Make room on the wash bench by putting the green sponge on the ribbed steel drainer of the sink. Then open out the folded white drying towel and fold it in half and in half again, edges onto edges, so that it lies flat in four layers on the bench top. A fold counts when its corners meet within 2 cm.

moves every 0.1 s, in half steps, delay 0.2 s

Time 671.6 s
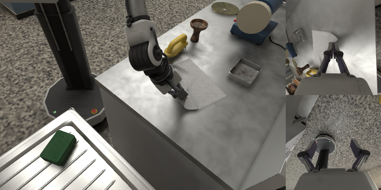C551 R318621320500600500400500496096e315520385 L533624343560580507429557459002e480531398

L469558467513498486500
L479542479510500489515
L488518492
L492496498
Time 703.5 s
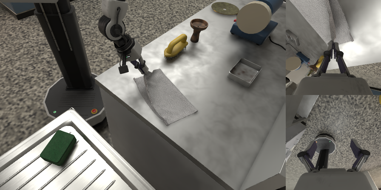C551 R318621320500600500400500496096e315521385 L502630382553584511415552513002e482512408

L477532506490448475500
L479530506490450475500
L485526504490460480500
L489520504495470484515
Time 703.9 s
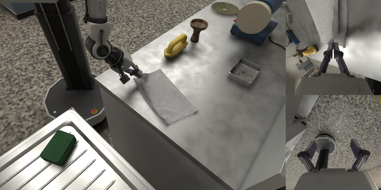C551 R318621320500600500400500496096e315520385 L498637383561574527429567479002e467522395

L492506503497482492500
L496494500
L494492499
L490494497
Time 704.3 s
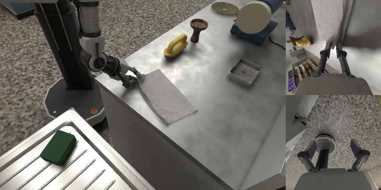C551 R318621320500600500400500496096e315520385 L496639383562570534438571467017e463527392

L474492489
L462482481
L461464481
L469452487
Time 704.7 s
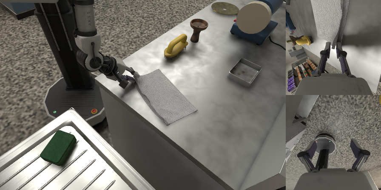C551 R318621320500600500400500496096e315520385 L491637381562571534438571467017e457525391

L483464494
L496486500500500500500
hold
hold
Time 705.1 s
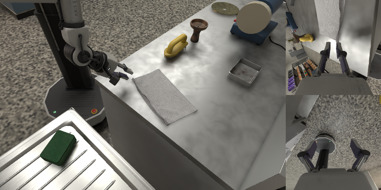C551 R317621320500600500400500496096e315520385 L487631378562571534438571467017e453520392

L499498502
hold
L510496498500508504506
L531496486503522513500
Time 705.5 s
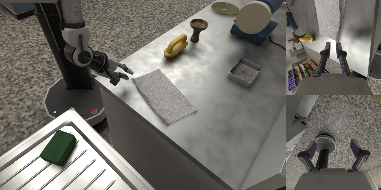C551 R318621320500600500400500496096e315520385 L487631378562571534438571467017e453520392

L548498470506536521514
L554498453507546526500
L549498437507552530508
L538498427507556530500
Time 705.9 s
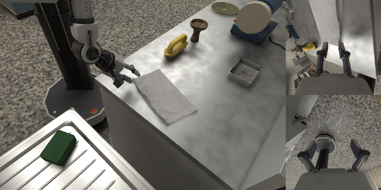C551 R318621320500600500400500496096e315520385 L496631372559578523423562485032e463518396

L529500423507554530508
L526500424507554530500
L534500439507554530508
L551500469506554529500
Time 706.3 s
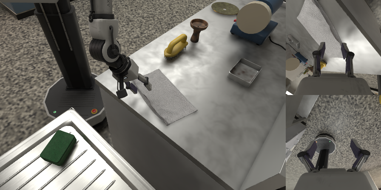C551 R318621320500600500400500496096e315520385 L502631358547588510412545517049e471518398

L559500507505554531509
L558500540506554532500
L554504558507554530508
L548514561507552530500
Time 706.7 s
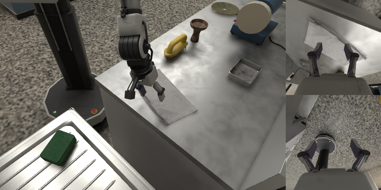C551 R318621320500600500400500496096e315520385 L513632354528596500418524553066e484521405

L538528550506550528506
L523540531506544523500
L510542516505530516500
L501534507503514508500
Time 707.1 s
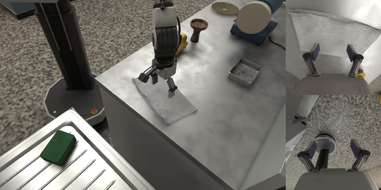C551 R318621320500600500400500496096e315521385 L523638365504600499443503582080e503527419

L497522505
L497512505
L497504505
L498502504
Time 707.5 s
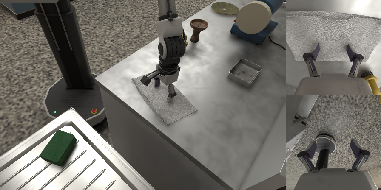C551 R318621320500600500400500496096e315521385 L523643366500600500448500586080e503531417

hold
hold
L500500504500490500500
L501500507500480500500
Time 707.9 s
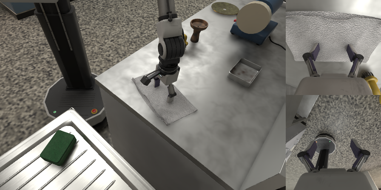C551 R318621320500600500400500496096e315521385 L523644366500600500448500586081e503532416

L502500510500470500500
L501500512501462498500
L503500513501460498500
L503500513500460500500
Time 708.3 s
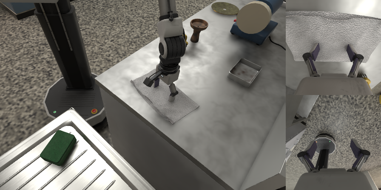C551 R318621320500600500400500496096e315521385 L524644367500600500432500574081e504531418

L503500513500458500500
L503500513500458500500
L503500513500458500500
L501500512500458500500
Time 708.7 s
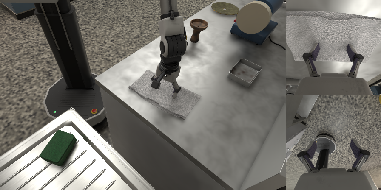C551 R318621320500600500400500496096e315521385 L525644369500600500414500551081e506531420

L501500512500458500500
L503500513501458498500
L503500513501458498500
L503500513500458500500
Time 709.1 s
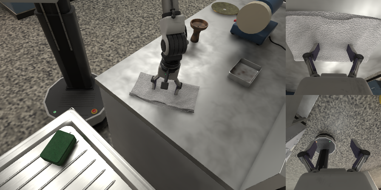C551 R318621320500600500400500496096e315521385 L526644371500600500403500523081e507531421

L503500513500458500500
L503500513500460500500
L501500512500466500500
L500498509500474500500
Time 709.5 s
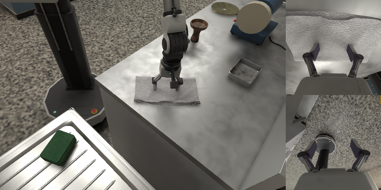C551 R318621320500600500400500496096e315521385 L527644372500600500400500497081e508531423

L499484506501484498500
L497470505
L498474504
hold
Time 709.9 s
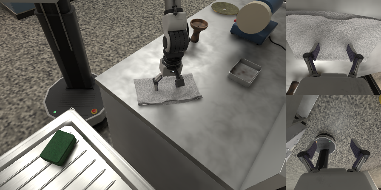C551 R318621320500600500400500496096e315521385 L528642373501600500402501481080e509530425

hold
hold
L520484505499502502491
L544470506499502502478
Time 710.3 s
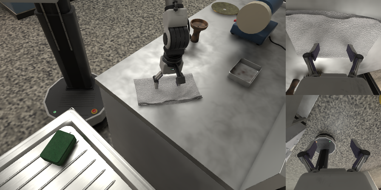C551 R318621320500600500400500496096e315521385 L528640373501600500402501481080e510529426

L565468508499502502500
L579478507499504502482
L585488508501504503500
L583496507501502503490
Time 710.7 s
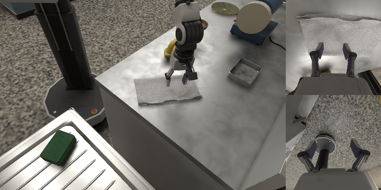C551 R318621320500600500400500496096e315520385 L538635374499600500402499483055e512530430

L569508505500502500500
L554518504
L527514504499502497500
L507502504
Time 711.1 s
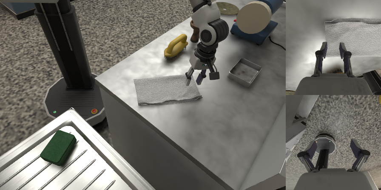C551 R318621320500600500400500496096e315521385 L555636375496600500401496485037e513538427

hold
L496496503500500500500
hold
hold
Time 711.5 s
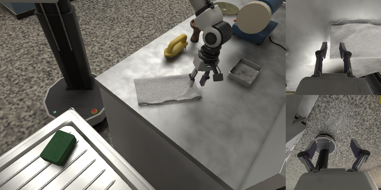C551 R318621320500600500400500496096e315521385 L558637375497600500401497485037e513542425

L495512502498504499500
L493524501498506499500
L493522501
L495510502500502500492
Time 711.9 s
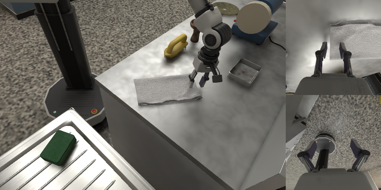C551 R318621320500600500400500496096e315521385 L557639375497600499401496487037e513543425

L492502503
L489500504500500500485
L488500501
L488500501501500498492
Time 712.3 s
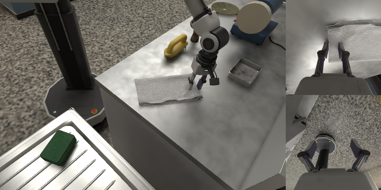C551 R318621320500600500400500496096e315521385 L556642374496600499401496489021e512545423

L487500503
L487500503500500500494
L486502502500500500494
L483500503
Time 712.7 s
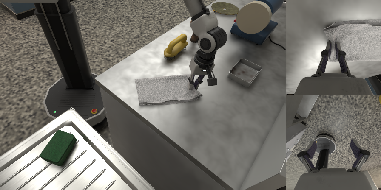C551 R318621320500600500400500496096e315521385 L555642374497600500401497489010e512544424

hold
hold
hold
L495496502
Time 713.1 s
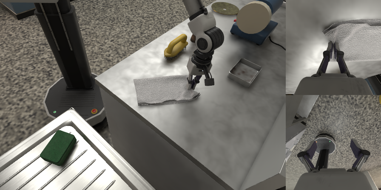C551 R318621320500600500400500496096e315521385 L553642374497600500401497489005e512542424

L487482503
L483468503
L486470502
hold
hold
